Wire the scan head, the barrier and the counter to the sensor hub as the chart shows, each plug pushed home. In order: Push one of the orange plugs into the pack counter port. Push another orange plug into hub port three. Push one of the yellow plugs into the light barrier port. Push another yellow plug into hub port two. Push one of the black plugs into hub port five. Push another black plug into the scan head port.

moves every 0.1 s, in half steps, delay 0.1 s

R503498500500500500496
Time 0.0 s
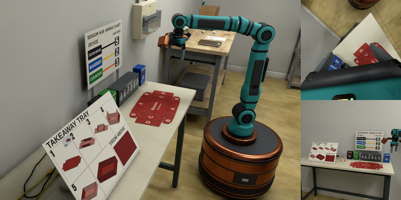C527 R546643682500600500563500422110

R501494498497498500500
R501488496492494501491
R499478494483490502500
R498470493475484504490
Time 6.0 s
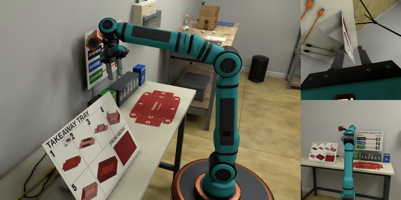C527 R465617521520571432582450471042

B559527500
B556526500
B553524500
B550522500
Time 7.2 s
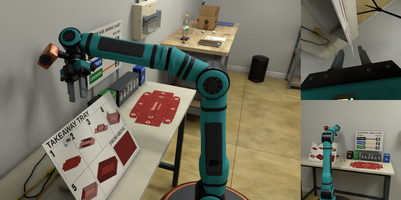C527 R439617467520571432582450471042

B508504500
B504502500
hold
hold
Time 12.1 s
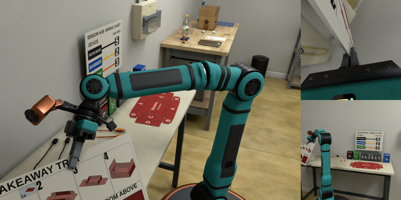C527 R450635399482571432556450433003

hold
R504496501498500499500
R503498500500500500531
hold
hold
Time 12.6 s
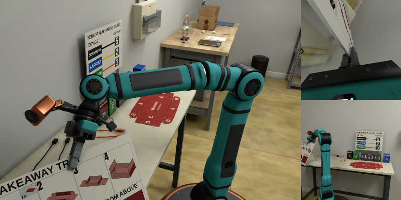C527 R450635399483571432556450433015

R502498501
R502496501
R498488506
R494476511
R487458520
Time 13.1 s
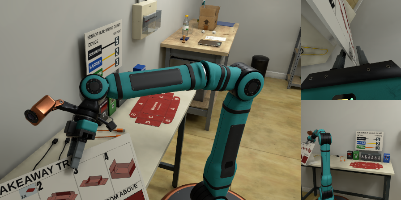C527 R450634399483571432556450434034

R482444524
R482444524
R486458519
R493476510
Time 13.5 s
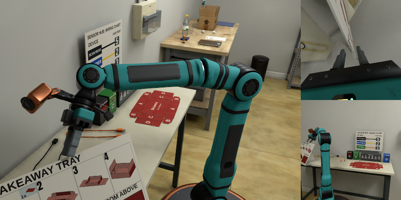C527 R447626403483571432556450434034

hold
R502496501
hold
hold
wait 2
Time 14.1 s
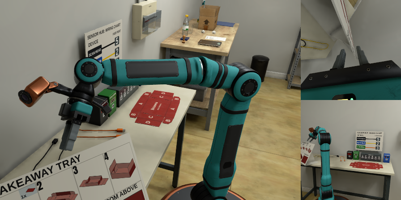C527 R446624404483571432556450434034

R502498501
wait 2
R503500510500506500500
R503504520502514501500
R502510537503524502500
R500516550506534502500
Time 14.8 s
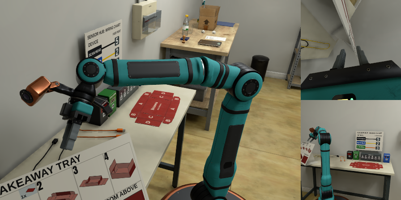C527 R446624406479572433553451431034

R499520562507542500500
R499522564507546500500
R499522564509546502500
R499522564509546502500
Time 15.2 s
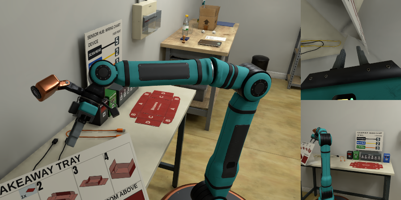C527 R445628417464574443534453418034

R500522567510546500500
R500522567508546499500
R500522567508546499500
R498522566508548499500
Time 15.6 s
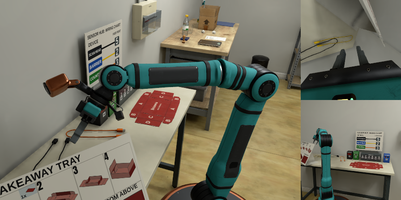C527 R445632428450576459509457410034

R498524566508548499500
R498522566510548497500
R501522566508546496500
R499522564508546496500
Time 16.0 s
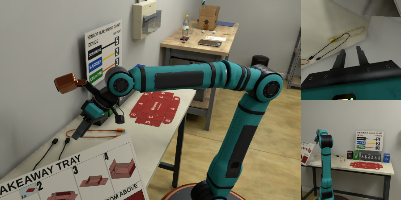C527 R445637440442579478482461410034

R501522566508546496500
R501522566506546495500
R501524566508548493500
R502522564508548493500
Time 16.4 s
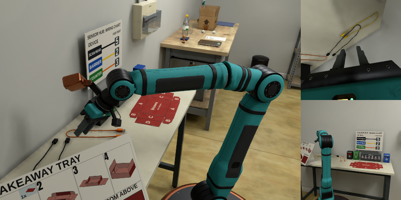C527 R445641451441581497457465417034

R505524564508548493500
R505522564505546494500
R508522563505546494500
R508522563503546492500
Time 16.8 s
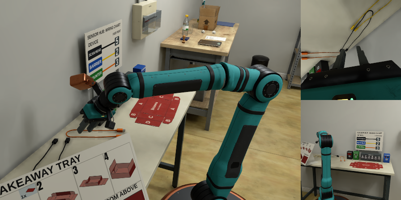C527 R445646464447583517431470434034

R509522562503548492500
R510522563503548492500
R512522561503546492500
R513522560502546491500
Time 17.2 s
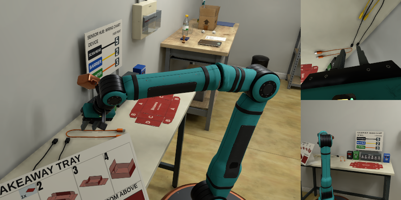C527 R446650473456585530416473453034

R514522561502546491500
R514522561502548491500
R516522559502546491500
R517522558500546490500
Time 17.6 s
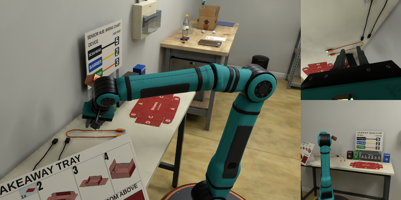C527 R449654484470586541405477479034

R520522557499546492500
R521522558499548492500
R521522558498548493500
R521522556496548492500
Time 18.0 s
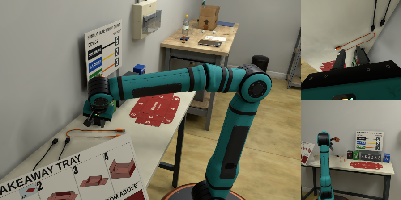C527 R452659495489588546402482510034

R522522557496546492500
R524522555496546492500
R524522555498546493500
R525520554496546495500
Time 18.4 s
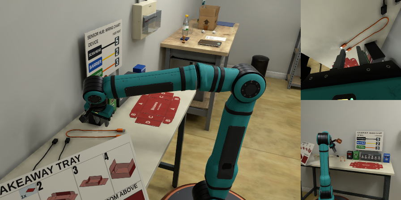C527 R455663504504590544407487535034

R526520555496546495500
R526522555494546495500
R526522555494546495500
R525522554494546495500
